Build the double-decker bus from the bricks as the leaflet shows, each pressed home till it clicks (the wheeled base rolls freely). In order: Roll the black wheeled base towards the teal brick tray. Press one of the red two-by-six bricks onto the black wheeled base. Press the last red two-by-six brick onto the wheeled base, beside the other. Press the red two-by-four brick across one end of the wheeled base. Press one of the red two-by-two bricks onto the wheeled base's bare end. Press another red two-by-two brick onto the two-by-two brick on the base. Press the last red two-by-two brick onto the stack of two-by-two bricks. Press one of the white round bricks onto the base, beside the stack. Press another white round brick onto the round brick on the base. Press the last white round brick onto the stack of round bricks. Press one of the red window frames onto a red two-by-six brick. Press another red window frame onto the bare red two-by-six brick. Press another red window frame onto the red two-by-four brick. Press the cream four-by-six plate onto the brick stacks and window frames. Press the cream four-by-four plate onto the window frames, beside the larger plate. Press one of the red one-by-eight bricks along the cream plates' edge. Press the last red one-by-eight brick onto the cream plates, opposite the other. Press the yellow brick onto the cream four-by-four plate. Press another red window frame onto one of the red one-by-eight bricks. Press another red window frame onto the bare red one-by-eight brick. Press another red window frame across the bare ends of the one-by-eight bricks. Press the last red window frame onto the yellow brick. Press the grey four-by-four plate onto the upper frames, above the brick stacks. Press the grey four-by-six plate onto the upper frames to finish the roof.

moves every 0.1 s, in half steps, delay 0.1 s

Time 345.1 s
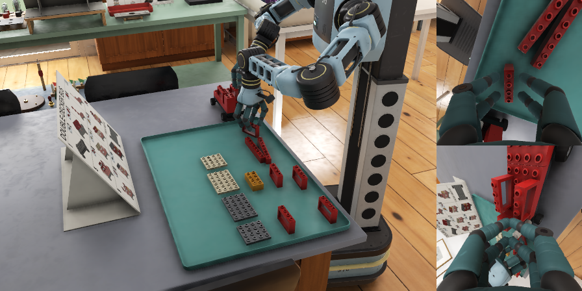C531 R516657614450570449571567522000t519496631i519506630m481504631r481494631e551628718 L524673575501600501428501430028t518522631i519478631m481477631r481523631e562612508

Lt500496500i500504500m500504500r500495500
Lt500496500i500504500m500504500r500495500
Lt500496500i500504500m500504500r500495500
Lt500496500i500504500m500504500r500495500
Lt500496500i500504500m500504500r500495500
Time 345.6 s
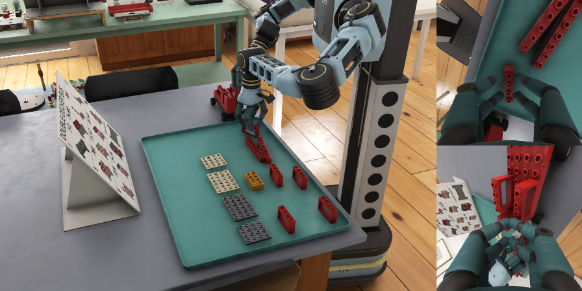C531 R516657614450570449571567522000t519496631i519506630m481504631r481494631e551628718 L524673575501600501428501430015t518516631i519484631m481484631r481515631e562612508

Lt500501500i500501500m500501500r500499500
Lt500492496i500514494m500514494r500486493
Lt500483492i500527486m500527486r500473485
Lt500476487i500535478m500535478r500465477
Lt500478488i500533479
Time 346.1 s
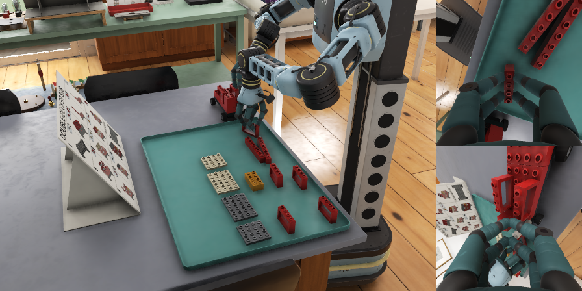C531 R516657614450570449571567522000t519496631i519506630m481504631r481494631e551628718 L524673575501600501428501430009t518513630i519487630m481486630r481512630e562612508

hold
Lt500479489
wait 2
L502490501
L502478501
L504462502
L504450502
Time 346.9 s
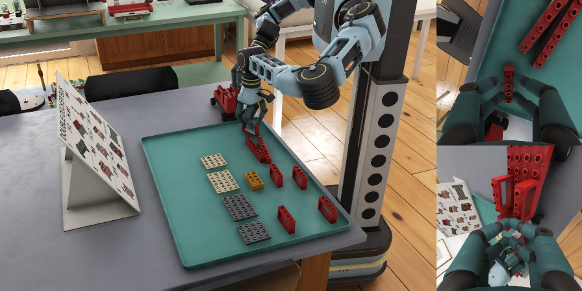C531 R516657614450570449571567522000t519496631i519506630m481504631r481494631e551628718 L524672575501600501428501430009t518512629i519487630m481486630r481511630e561612508

L504444502
L502442501
L497442503498502499500
L493444506498506499500
L481450513500520500500
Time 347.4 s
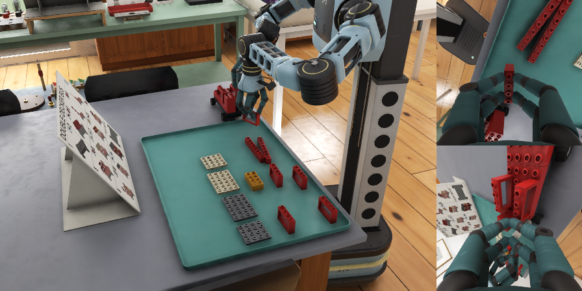C531 R516657614450570449571567522000t519496631i519506630m481504631r481494631e551628718 L524662575500600501428501430009t518512629i519487630m481486630r481511630e561608507

R502504501 L472460518500532500500
L462468525500544500500
L457474527500548500500
L454480530500550500500
L451484531500548500500
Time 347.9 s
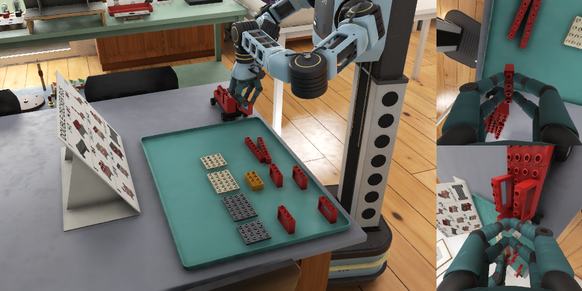C531 R516657614450570449571567522000t519496631i519506630m481504631r481494631e551628718 L518653579501600501415501447009t518512629i519487630m481486630r481511630e555605511

L451486531500548500500
L451488531500548500500
L451490531502548501500
L450490532502548501500
L452490533502550501500
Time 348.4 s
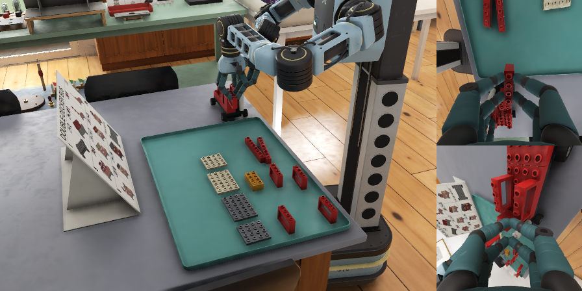C531 R516657614450570449571567522000t519496631i519506630m481504631r481494631e551628718 L508651585502600500402502479009t518512629i519487630m481486630r481511630e547604519

L454490534502550501500
L459492538502550501500t500480490i500534478m500534478
L463494543500548500500
L468494547499548502500
L473496549499548502500
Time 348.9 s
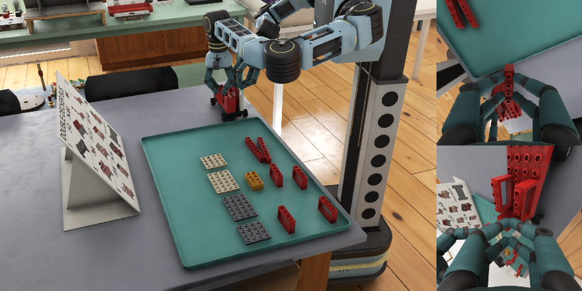C531 R516657614450570449571567522000t519496631i519506630m481504631r481494631e551628718 L499649592503600500401503513009t518512629i519487630m481486630r481511630e541602529

L478498554501548503500
L482498555502548501500
L483498556502548501500
L486498555500550500500
L486500555500550500500
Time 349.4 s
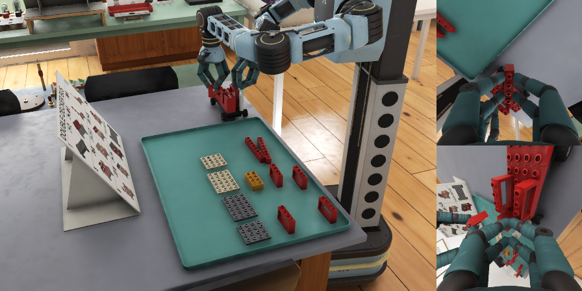C531 R516657614450570449571567522000t519496631i519506630m481504631r481494631e551628718 L494649603504600499411503546009t518512629i519487630m481486630r481511630e536601540

L486500555500550500500
L485498557502548501500
L487498558502548501500
L489498559502548501500
L492498558499548502500
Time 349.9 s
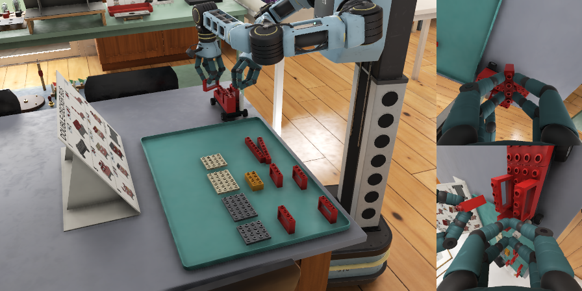C531 R516657614450570449571567522000t519496631i519506630m481504631r481494631e551628718 L491649614504600498432504573009t518512629i519487630m481486630r481511630e533599552

L498498558499548502500
L505498557499548502500
L516500556502540501500
L527500552502532501500
L536502547
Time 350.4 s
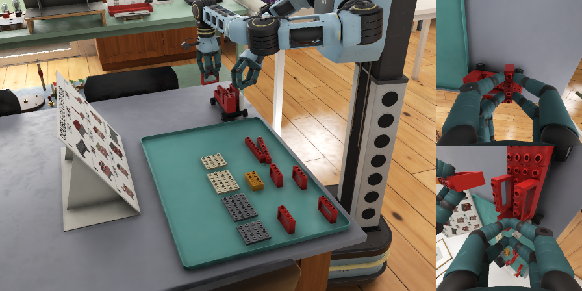C531 R516657614450570449571567522000t519496631i519506630m481504631r481494631e551628718 L491649626503600497460504591009t518512629i519487630m481486630r481511630e533597564

L540506542500510500500
L541510540
L538516537
L534526531
L528534526
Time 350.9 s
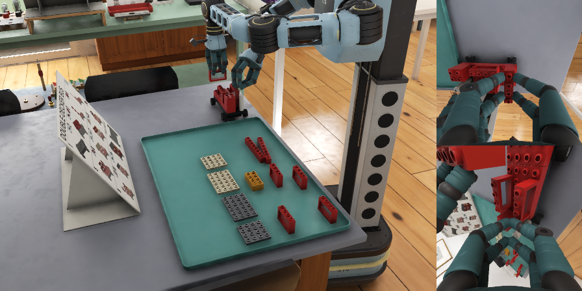C531 R516657614450570449571567522000t519496631i519506630m481504631r481494631e551628718 L498650635503600496468504595009t518512629i519487630m481486630r481511630e534598569

L519538515
L512538508
L505532502
L502526501
hold
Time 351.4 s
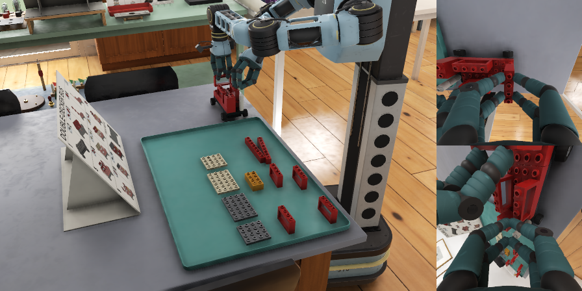C531 R516657614450570449571567522000t519496631i519506630m481504631r481494631e551628718 L501657638503600496468504594009t518512629i519487630m481486630r481511630e534601572

hold
hold
hold
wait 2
Lt500481491i500534477m500535477
L502500496
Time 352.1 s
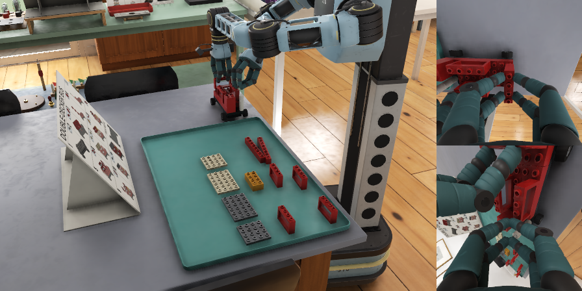C531 R516657614450570449571567522000t519496631i519506630m481504631r481494631e551628718 L501660639503600497468504594009t518512629i519487630m481486630r481511630e535602572

hold
hold
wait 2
L502500496502500501500
L502502496
L500504496504498502500
